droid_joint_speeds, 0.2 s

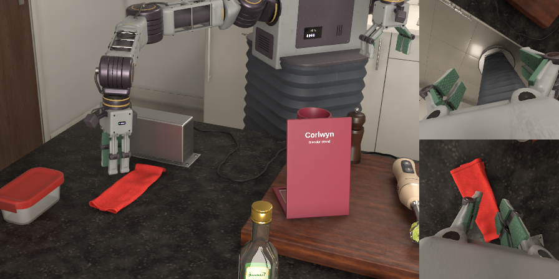R joints 50 86 -51 65 85 -85 63, 458 -803 80, 2 -7 -100, -100 -10 -1, 38. L joints 128 25 -105 109 -57 82 -103, 430 -7 270, 0 0 -100, 0 -100 0, 112. Torso joints 380. Camera 1790 -1124 761, -84 36 -41, 39 92 2

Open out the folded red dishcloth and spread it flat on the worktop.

[0.16, -0.26, 0.10, -0.43, -0.25, -0.03, -0.94, 0.66, 0.00, 0.00, 0.00, 0.00, 0.00, 0.00, 0.00, 0.00, 0.000]
